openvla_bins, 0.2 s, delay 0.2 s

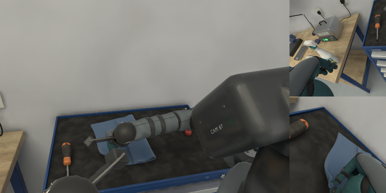R -121 213 824, -7 83 55, -34 -54 77, 0, tips 14 35 125, 17 51 125, 6 45 62, -10 43 56, -22 42 50. L -164 245 377, -4 87 50, 85 30 -44, 96, tips 15 12 123, 21 -106 124, 4 -106 125, -13 -107 122, -28 -104 102. Camera 1601, 4 -86 -50

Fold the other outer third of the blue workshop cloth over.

151 118 144 128 128 128 0 128 128 128 128 128 128 128 128 128 128 128 128 128 128 128 129 128 128 128 128 128 255 128 128 128 128 128 128 128 128 128 128 128 128 128 128 128
